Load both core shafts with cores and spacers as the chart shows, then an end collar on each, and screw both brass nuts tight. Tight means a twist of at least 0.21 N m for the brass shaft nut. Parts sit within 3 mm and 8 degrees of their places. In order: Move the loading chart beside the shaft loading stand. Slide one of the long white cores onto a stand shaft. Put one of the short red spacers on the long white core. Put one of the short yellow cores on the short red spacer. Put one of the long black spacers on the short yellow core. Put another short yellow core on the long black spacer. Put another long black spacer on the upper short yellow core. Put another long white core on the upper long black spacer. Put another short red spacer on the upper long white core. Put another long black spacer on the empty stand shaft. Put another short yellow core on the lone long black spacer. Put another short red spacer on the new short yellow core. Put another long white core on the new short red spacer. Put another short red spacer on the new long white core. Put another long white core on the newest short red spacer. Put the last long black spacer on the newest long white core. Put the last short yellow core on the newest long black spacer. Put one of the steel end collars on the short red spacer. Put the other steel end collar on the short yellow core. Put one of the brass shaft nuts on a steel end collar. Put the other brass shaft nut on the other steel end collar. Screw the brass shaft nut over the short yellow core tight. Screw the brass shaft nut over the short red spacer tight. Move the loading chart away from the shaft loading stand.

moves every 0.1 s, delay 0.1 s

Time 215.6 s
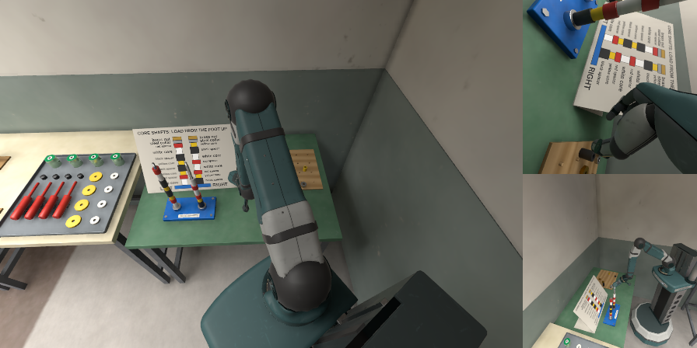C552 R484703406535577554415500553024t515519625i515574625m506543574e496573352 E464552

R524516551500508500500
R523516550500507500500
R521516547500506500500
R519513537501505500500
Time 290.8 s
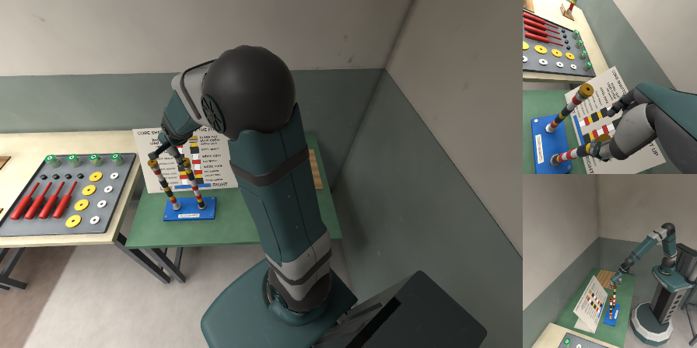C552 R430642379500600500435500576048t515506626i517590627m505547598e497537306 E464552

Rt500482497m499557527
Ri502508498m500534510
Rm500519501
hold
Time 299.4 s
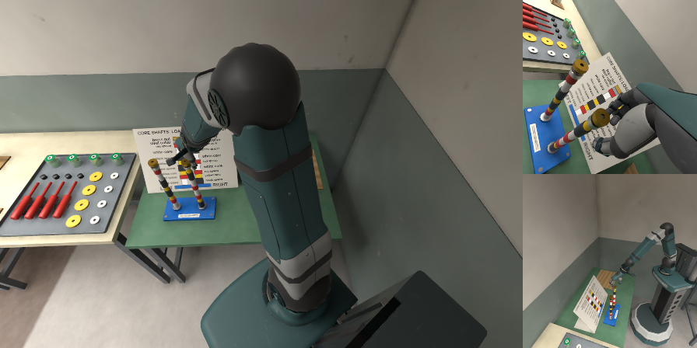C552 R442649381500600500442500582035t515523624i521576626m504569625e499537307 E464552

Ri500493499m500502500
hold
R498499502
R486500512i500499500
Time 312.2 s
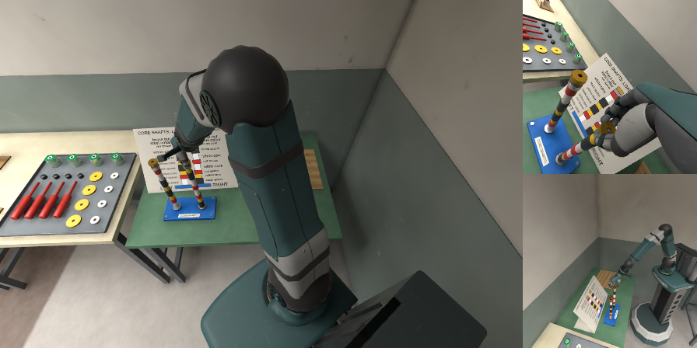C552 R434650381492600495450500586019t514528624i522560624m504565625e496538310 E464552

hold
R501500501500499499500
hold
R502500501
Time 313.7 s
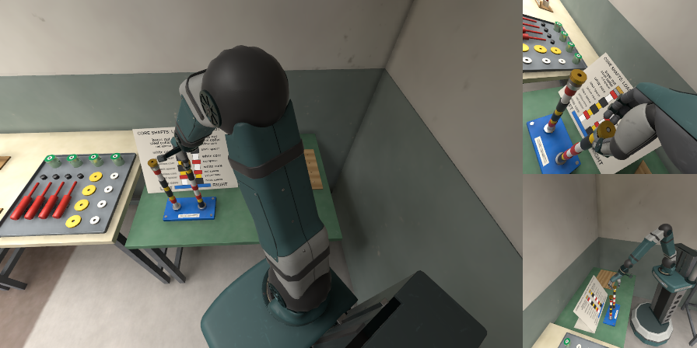C552 R434650381494600496447500585036t515521624i521572625m504572625e495538310 E464552

R500500500506488494500
R500500499506487493500
R500500499507487493500
R500500500507486493500
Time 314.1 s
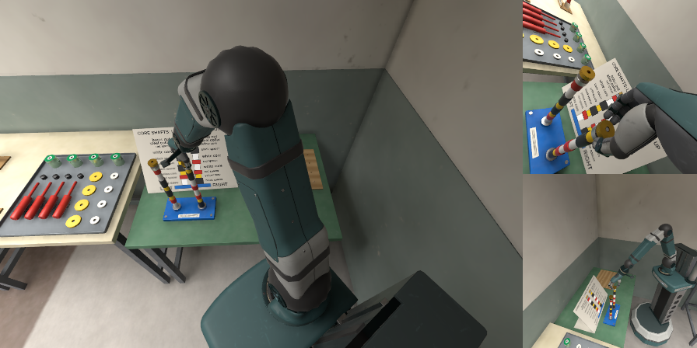C552 R434650382503600505432498573035t515522624i521572625m504572625e495538309 E464552

R500500500507487493500
R500501500507487493500
R500501499506488493500
R500500499505490494500
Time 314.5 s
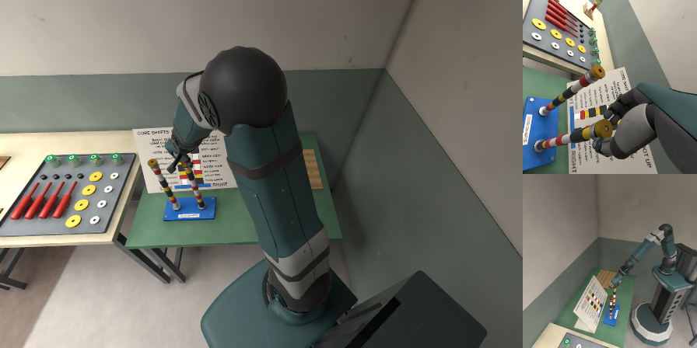C552 R435650382511598516419499559034t515522624i521572625m504572625e495538309 E464552

R500500499504494497500
R500500500502497499500
R500500500
hold
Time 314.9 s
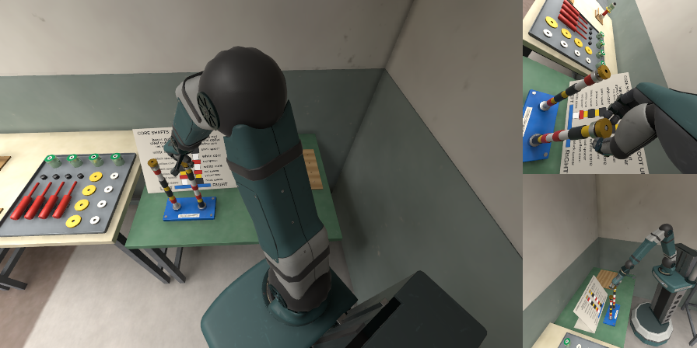C552 R435650382513597521416500554034t515522624i521572625m504572625e495538309 E464552

hold
R499500499
R499500498
hold
hold
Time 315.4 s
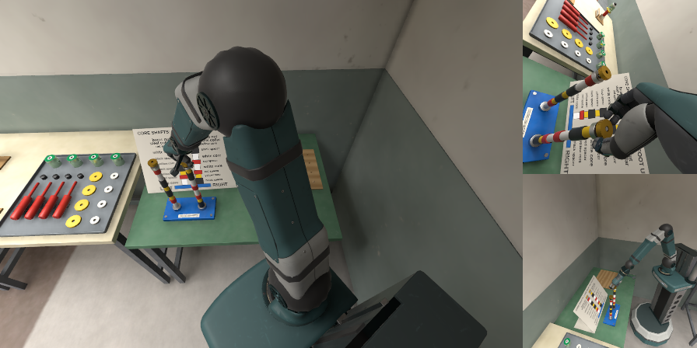C552 R434650382513597521416500554034t515522624i521572625m504572625e495538309 E464552

hold
Rt500504501i500497501m500495500
hold
Rt500504500i500496500m500495500
Rt500506500i500494500m500495500
Rt500501500i500494500m500495500
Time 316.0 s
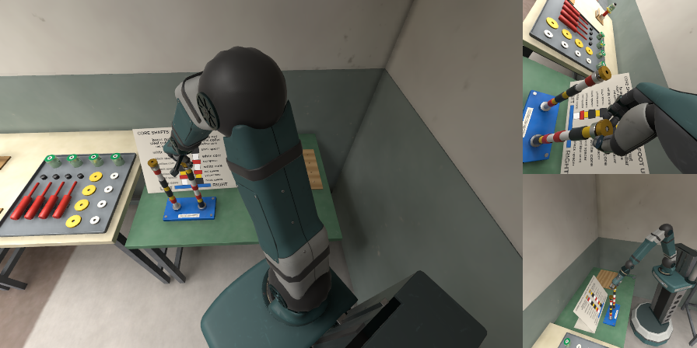C552 R434650382513597521416500554027t515525625i521568626m505566625e495538309 E464552

Ri500497500m500495500
Rt501513496i500493497m500497498
Rt502526492i499486495m500494497
Rt504536485i499479492m500490495
hold
R499499501499502501500i499479492m500489495
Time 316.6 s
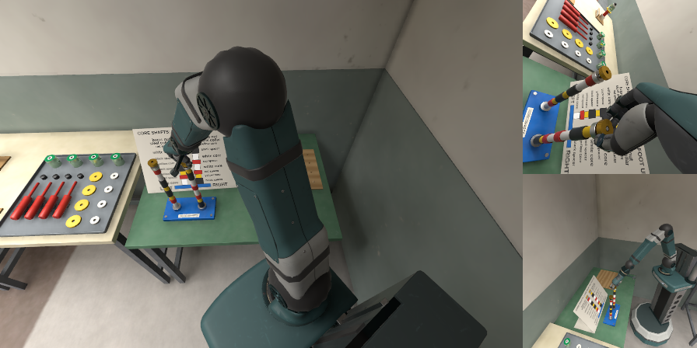C552 R434651381513597520416500554021t515528624i521565625m504564625e495538309 E464552

R499499502496507503500t504533486
R500499502493511505500
R500499503493512505500
R500499503493513506500
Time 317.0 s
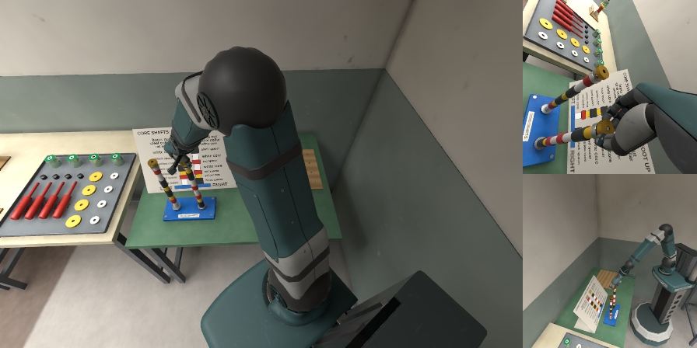C552 R434651381510599513422500563021t513528624i521564625m503564625e495538309 E464552

R501499503494513506500
R502499503494513507500
R502499503494514507500t510534486i499481493
R503499503495512506500
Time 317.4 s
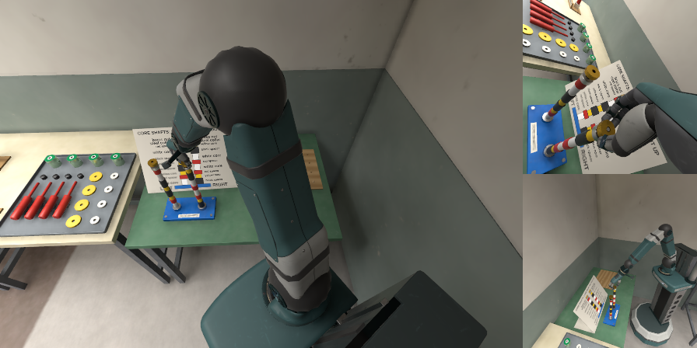C552 R434651381502600502435500576020t509528624i521563625m503564625e495538310 E464552

R503499503496509505500t513534486m501487495
R502499503498506503500
R502499502498505503500t515534486
R502499502498505503500
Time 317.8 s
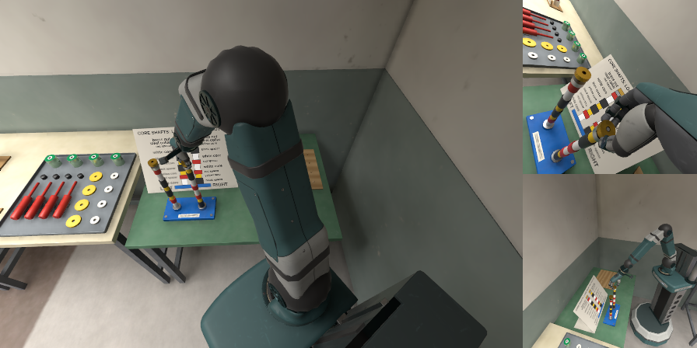C552 R434651382496600497443500582020t508528624i522563625m503564625e495538310 E464552

R502499502498505503500t516534486
R501499501498505503500
R501499501498505503500t516534486i498480492m501489496
R501499501499504503500
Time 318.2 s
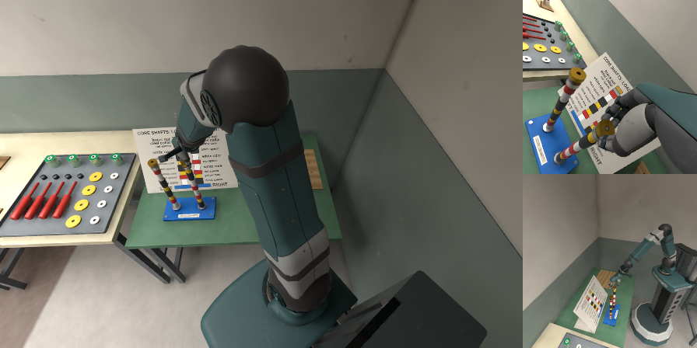C552 R434650382492600495449500586020t509528624i522563625m503563625e496538310 E464552

R501499501499504502500t517535485
R501499501498505503500
R501499501498505503500t518535485
R499500500501498499500
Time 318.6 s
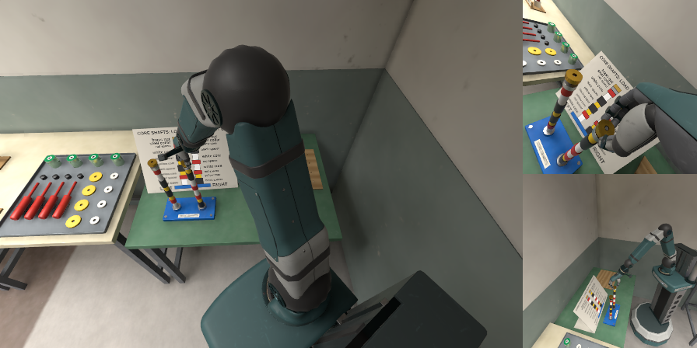C552 R434650382488599494455500589020t508529624i522563625m504563625e496538310 E464552

Rt520535485
hold
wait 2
R499500500500500500500t521536484
hold
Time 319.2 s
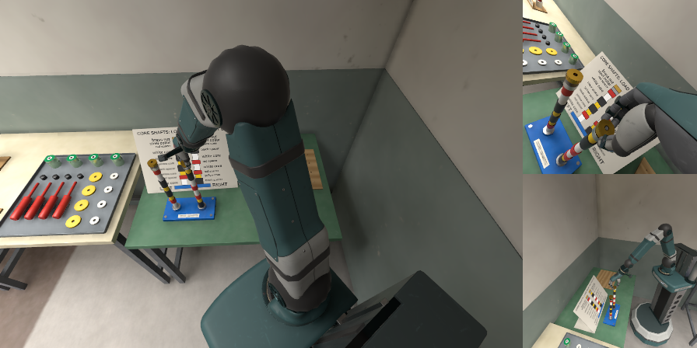C552 R434650382490599495452500588020t509528624i522563625m504563625e495538310 E464552

hold
R500500500t510534485
Rt489516493i499481493m501488496
Rt489502501i499483493
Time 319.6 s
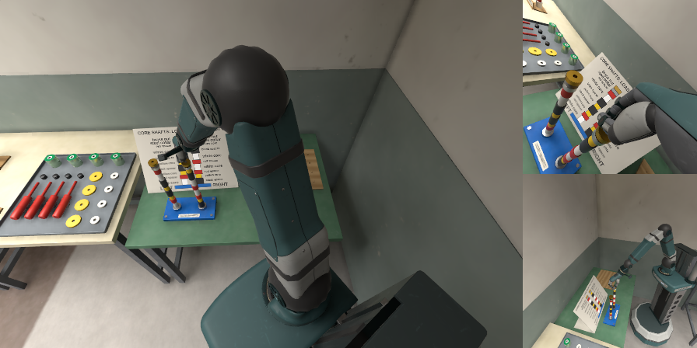C552 R434651382490599495452499588000t530558612i521558624m504559623e496538309 E464552

Rt490503501i499482493m501490497
R503500496t492503500m501490496
Rt494497502i500486494m501493497
Rt492482507i501499498m500503499
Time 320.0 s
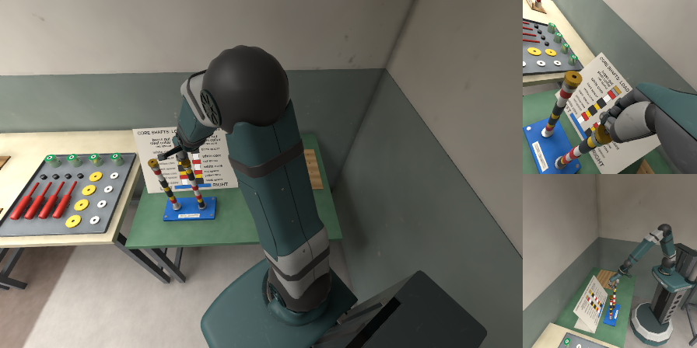C552 R434650382489599495452499588000t529558614i520558624m504558624e496538310 E464552

Rt490471510i501510501m500510501
Rt490468510i501513501m500511501
Rt488462509i501512501m501511501
Rt486460508i500506500m500506500
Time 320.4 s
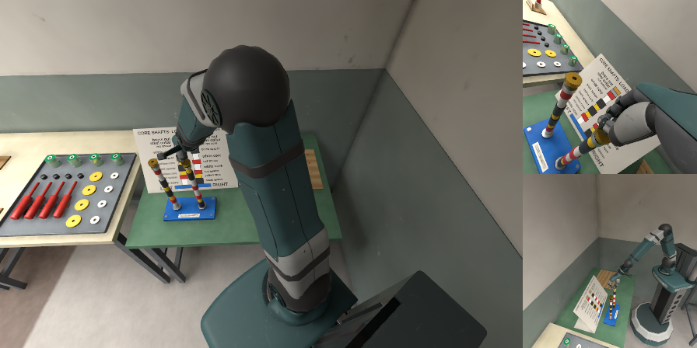C552 R434649383489599496452498588004t527550617i521568625m504568625e496538310 E464552

Rt484457507m500502500
Rt482454506
Rt479451504
Rt481459500i500499500
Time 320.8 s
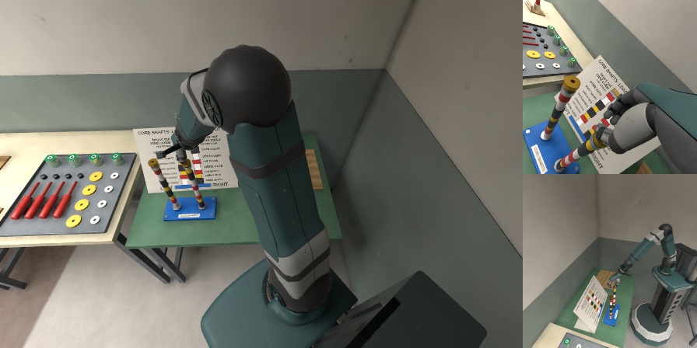C552 R433648383488599496452498588029t518528622i521572625m504572625e496538310 E464552

R500498500t495492500
R500481499t507518502
R496476498500498500500t510523502
R487480498501496499500t507517501
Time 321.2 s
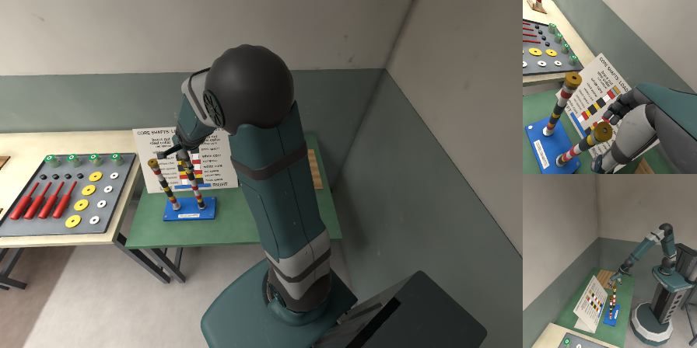C552 R434645382490599495452499588047t510510624i521571625m504572625e498537307 E464552

R472488497501491497500
R460495494502487496500
R452499492503485496500t501501500
R448500491503485497500
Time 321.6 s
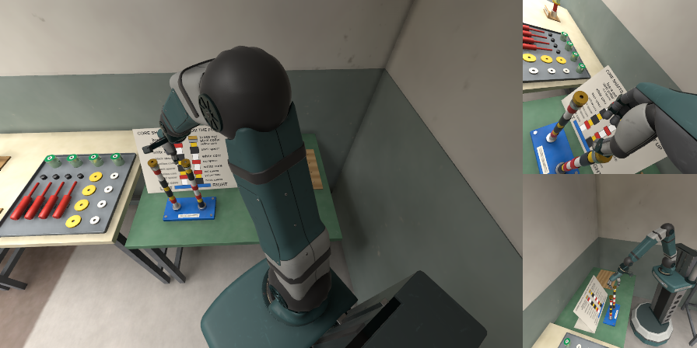C552 R422641380495600496440500580035t514522625i521571625m504572625e492539308 E464552

R453502491503486497500
R463505492503489497500
R476513494502493499500
R487522497501497500500
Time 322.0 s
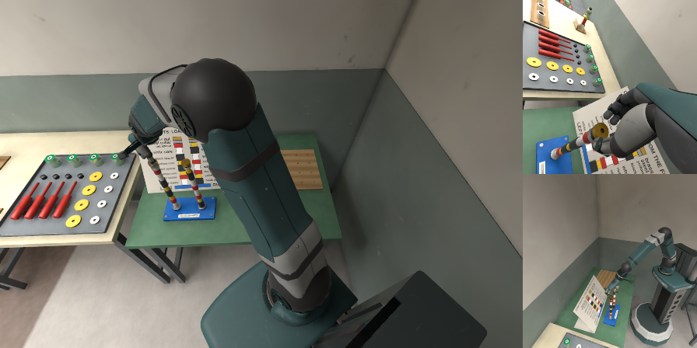C552 R405643377500600499426500567035t515522625i521571625m504572625e484543311 E464552

R499519494500499500500
R507508488
R512501493
R513499504500502500500
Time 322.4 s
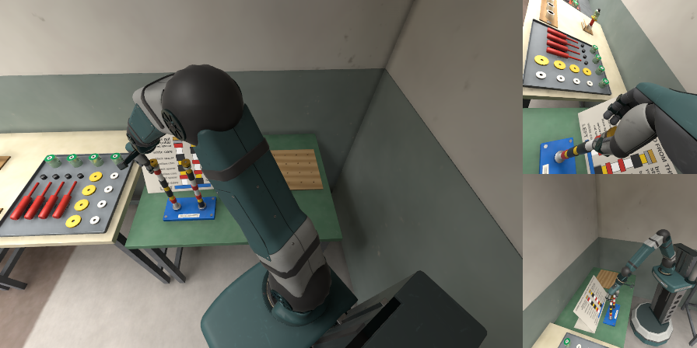C552 R405649374500600500425500566035t515522625i521571625m504572625e483544311 E464552

R514501514500504500500
R517501517500505500500m499495499
R522500516500505500500m499492498
R523500513500505499500m500492498
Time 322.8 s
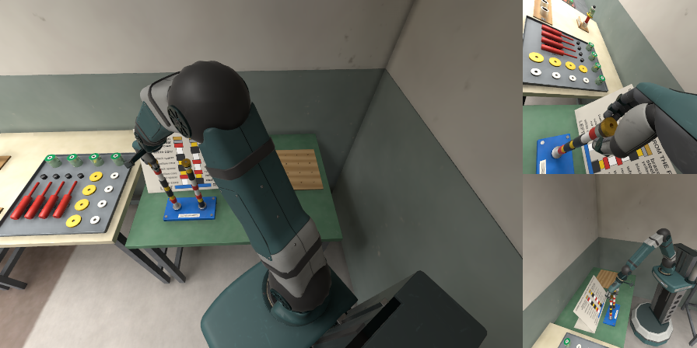C552 R410648379499600500428499569039t515522625i522577626m504575626e486543312 E464552

R508500516i499492499m500497499
R484500520500500500500i499490499m500501500
R475501513500498500500i500496500m500502501
R481502499500498500500i500500501
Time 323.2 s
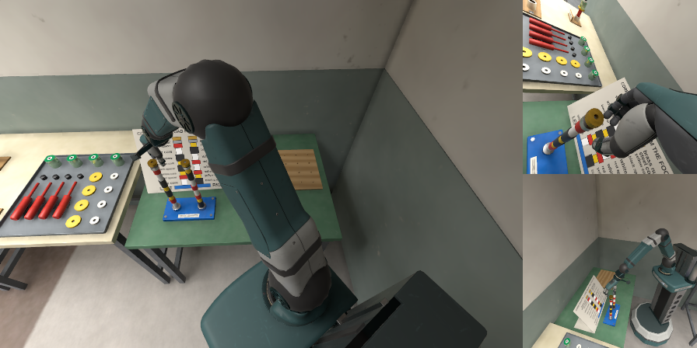C552 R408649385500600500430500571034t515522625i521570625m504570625e482546316 E464552

R489500490500497500500
R489499488500497500500t506504500i500501500
R485500490500497500500t507506500
R483500491500497501500t508509499
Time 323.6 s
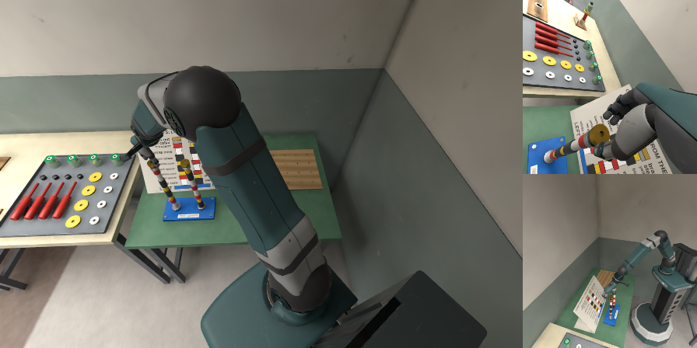C552 R404649382501600499427501568042t511514625i521571626m504572626e480547315 E464552

R495500486t506512499
R513500477500499501500t503510498
R521499483t499501500
R517499499500502500500t497497501
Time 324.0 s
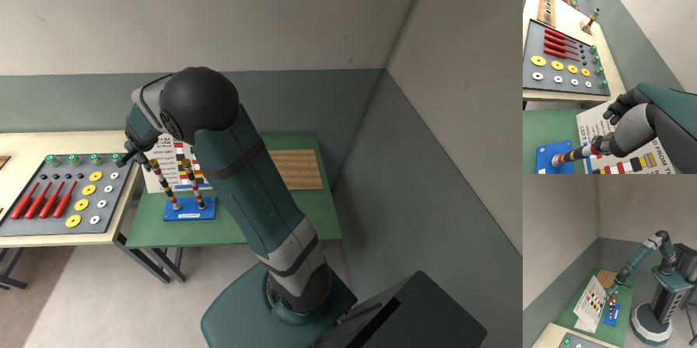C552 R405649375500600500425500566030t518526624i521571625m504572626e483544311 E464552

R513501512499504499500t497496501
R517501517499505499500m499494498
R521500516500505500500m499493498
R522500513500505500500m500493498
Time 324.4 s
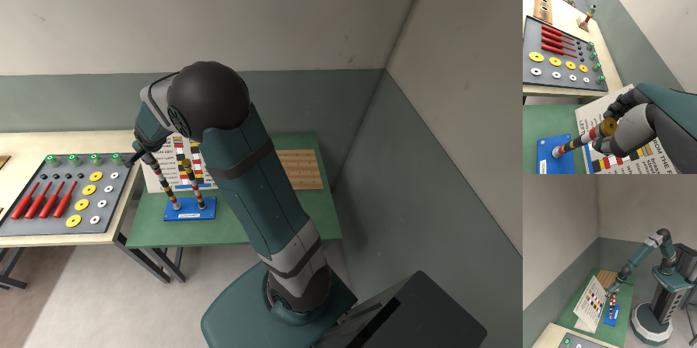C552 R410649379500600500428500570038t515522625i522577626m504574626e486543313 E464552

R506501516i499492499m500498500
R483500520500500500500i499491499m500501501
R474501512500498499500
R481501499500497500500i500501500
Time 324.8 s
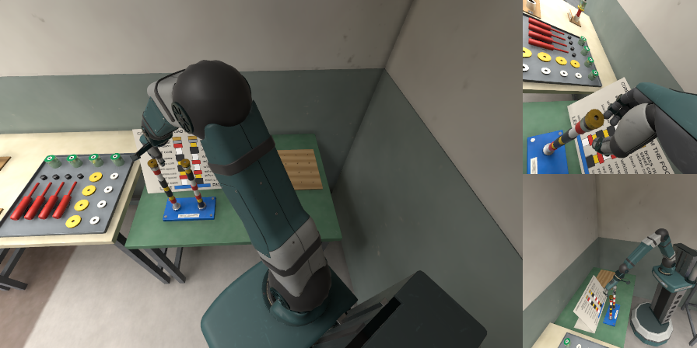C552 R408649386500600500430500571034t515522625i521570625m504571625e482547317 E464552

R489499490501497500500
R489500488501497501500t507505500
R485500490500497500500t509507500
R484500491500497500500t510511499
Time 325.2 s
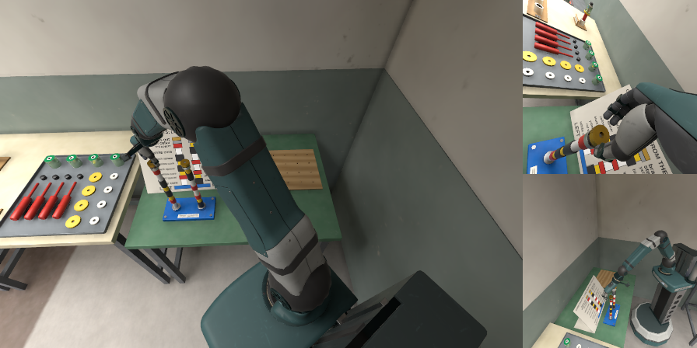C552 R403649382500600500427500568043t510514625i521572625m504571626e480547316 E464552

R495500486t507513499
R513501477500499501500t503510498
R521500482t498500500
R518499498500502500500t496497500
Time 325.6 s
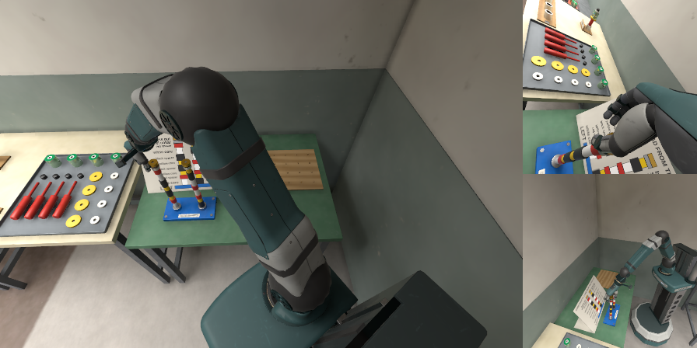C552 R405649375500600500425500566030t519526624i521572625m504571626e483544312 E464552

R514500512499504500500m500498499
R517501517499505500500m500494498
R521500516500505500500m500492498
R523500514500504499500i499496500m500492498
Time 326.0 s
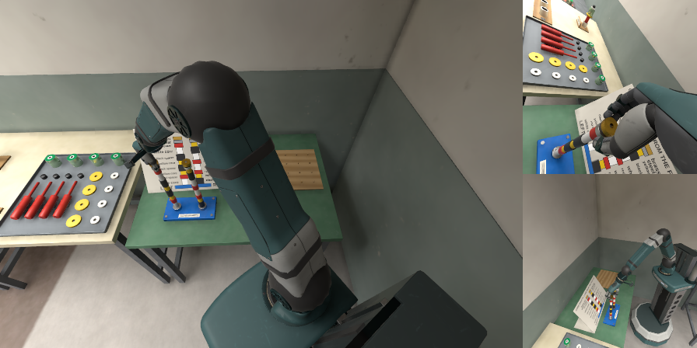C552 R410649379499600500428499570038t515523624i522577626m504575626e485543313 E464552

R507500516i499491499m500497499
R484500520i499490499m500501500
R474501513500499500500i500497500
R481501499500497500500i500501500
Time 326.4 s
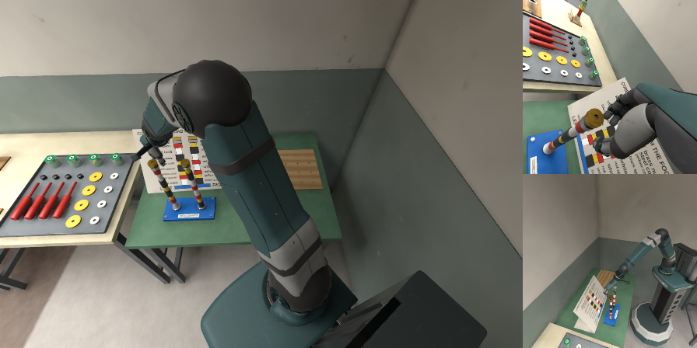C552 R409649386500600500430500571032t515523624i521570625m504570625e482547317 E464552

R489499490500497500500t502501500
R489499488500497501500
R485500490500497501500t508505500
R483500492500497501500t509509500
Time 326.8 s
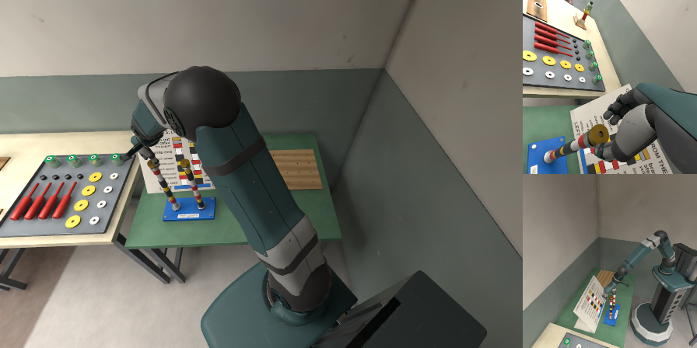C552 R404649382500600500427501568042t510514624i521571625m504571625e480547315 E464552

R495500486500498500500t508512500
R513500477500498500500t504511499
R521499482500500500500t499503500
R517500498500502500500t497498500
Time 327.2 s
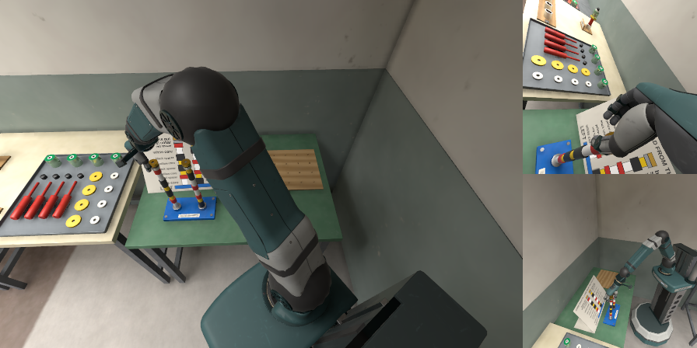C552 R405649375500600500425500566031t519525624i521571625m504571625e483544312 E464552

R513502512500504500500t496496500
R517502517500505500500
R522500516500505500500m499493499
R523500513499505499500m499493499
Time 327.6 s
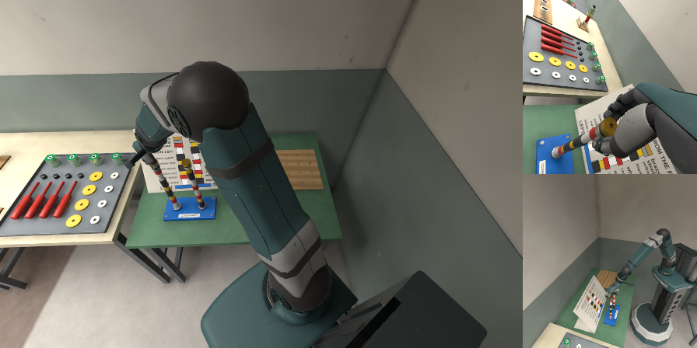C552 R410649379499600500428499570038t515522624i522577626m504574626e485543313 E464552

R517500509i499492499m499498500
R509500504500502500500i500491499m500501500
R502500501i500494499
R500500500500500500500i500499500
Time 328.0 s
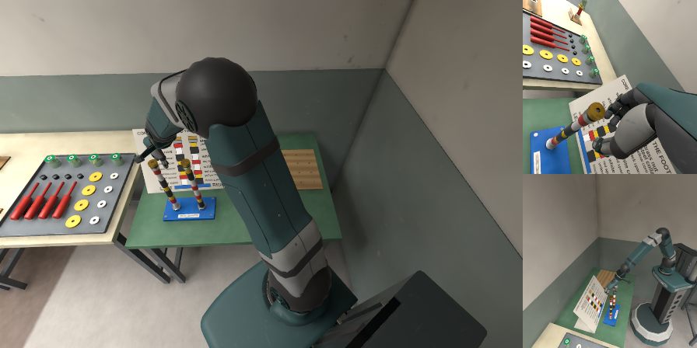C552 R415649382500600500431500572034t515522624i521570625m504571625e487543313 E464552

R500500501i500501500
R490500507500499500500i500502500
R475501515500498500500
R473502511500498500500
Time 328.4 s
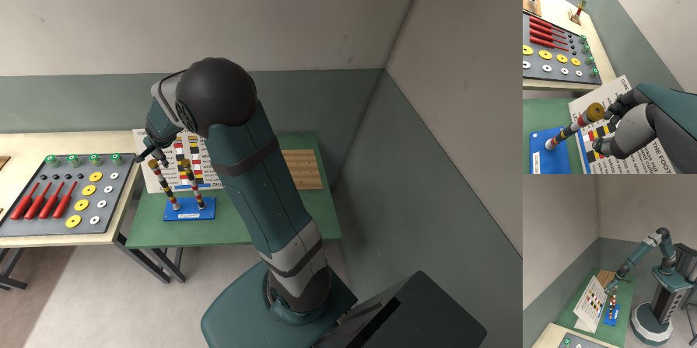C552 R412649384500600500430500572034t515522624i521571625m504571625e483545316 E464552

R482501498500497500500
R489499489500497500500
R488499488500497501500t505504500
R485500490500497501500t507506500
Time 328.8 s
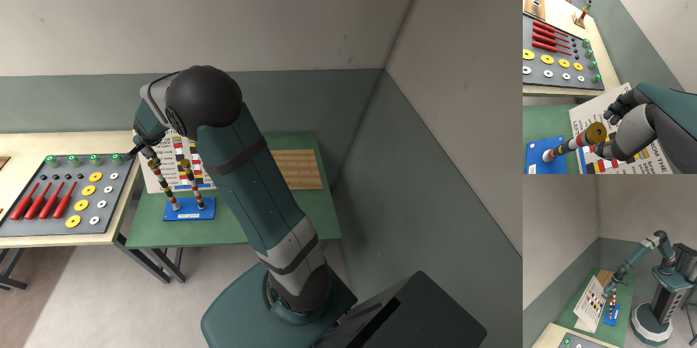C552 R405650383501600499428501569040t510517624i521571625m504571625e480547316 E464552

R484500491500497501500t508509500
R495500485t507512499
R512500477500498500500t503510499
R520499482500500500500t499502500
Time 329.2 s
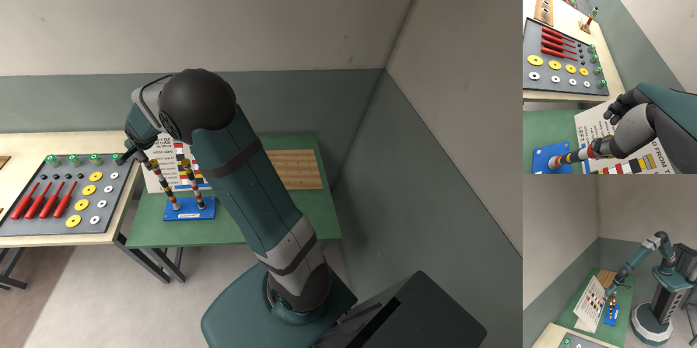C552 R402650377500600499425500567032t518524624i521571625m504571625e482545313 E464552

R518499498500502500500t497498500
R514501512500504500500t497496501
R517501517500504500500t498497500m499494499
R521500516500505500500m499492498
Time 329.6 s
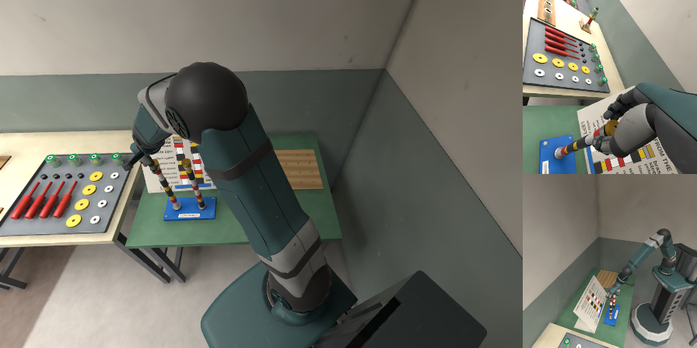C552 R409649377499600500427499568037t516523624i521572625m505578626e485544312 E464552

R523500514499505499500m500492498
R507501516i499491499m500497499
R483501520500500500500i499490499m500501500
R474501513500498500500i500497500m500502501
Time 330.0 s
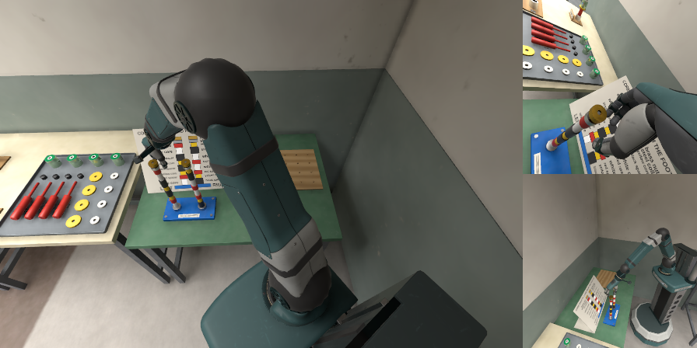C552 R412649384500600500430500572034t515522624i521572625m504570624e483546316 E464552

R482501499500497500500i500501500
R490499490500497500500
R489499488500497501500t506504500
R485500490500497501500t508506500
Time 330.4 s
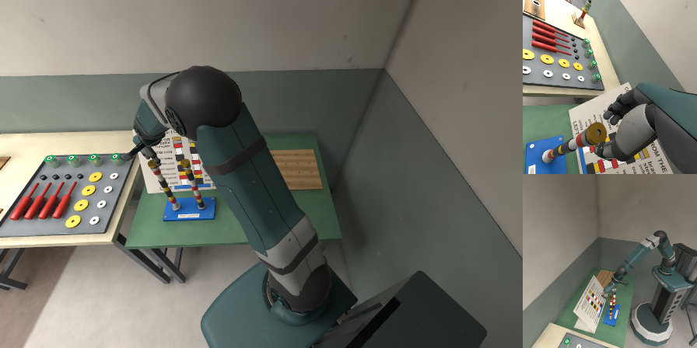C552 R405650383501600499428501569040t509517624i521571625m504572625e480547316 E464552

R484499491500497501500t509509500
R495499486t507512500
R513500477500498500500t503510499
R520499482500500500500t499501500
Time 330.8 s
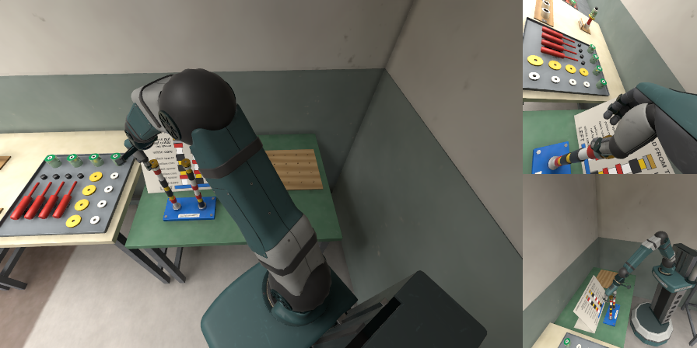C552 R402650377500600500425500566033t518524624i521571625m504572625e482545313 E464552

R517499498500502500500t497498500
R514501512500504500500t497496500
R517501517500505500500m499494498
R522500516500505500500t499499500m499492498
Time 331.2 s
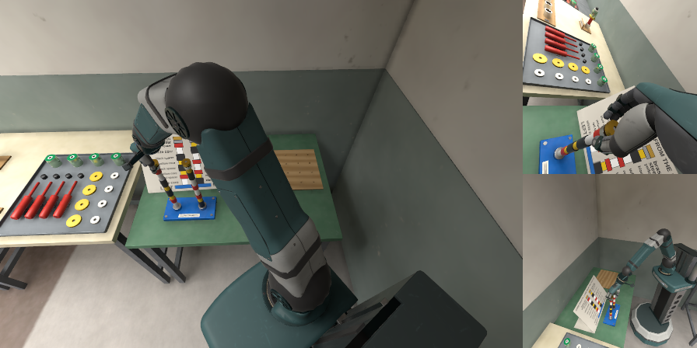C552 R409650377499600500427499568037t516523624i521572625m505578627e485544312 E464552

R523500513499505499500m500492498
R507501516i499491500m500497500
R483500520500500500500i499490499m500501500
R474501513501498500500i500496500m500502501
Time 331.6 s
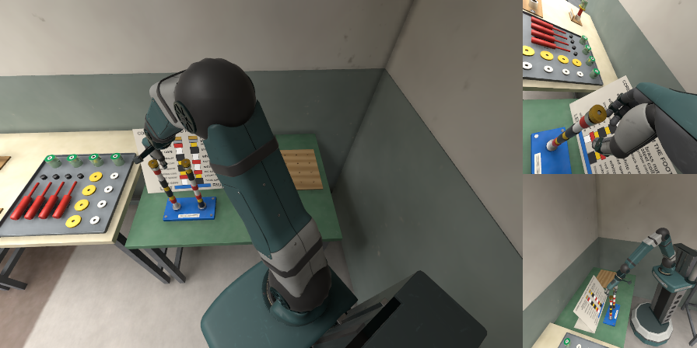C552 R412649384500600499431500572034t515522624i521572625m504569625e483546316 E464552

R482501499500497500500i500501500
R490500490500497500500
R489500488500497500500
R485500490500497500500t507505500
